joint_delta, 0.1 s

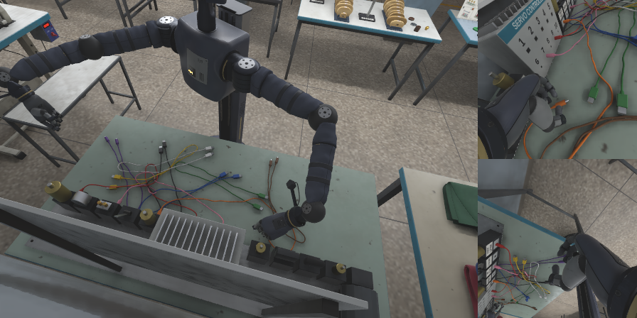R joints 87 29 -83 28 -64 99 -103, 656 -243 154, -24 91 -34, 9 -33 -94, 10, tips 18 29 107, 18 65 108, 6 43 74, -10 41 66, -22 40 59. L joints 86 95 -109 70 142 -62 -69, 376 602 27, -10 -20 -97, -88 47 0, 10, tips 18 -29 106, 18 -65 107, 6 -43 74, -10 -40 66, -21 -39 60. Torso joints 651. Base. Camera 683 678 862, -46 -34 -82, -65 76 5

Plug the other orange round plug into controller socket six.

R500500500500500500500501t500500499i500501500m500500500r500500500l500500500 L491484488485520504476500t500500500i500500500m500500501r499500500l500500500 B500500500
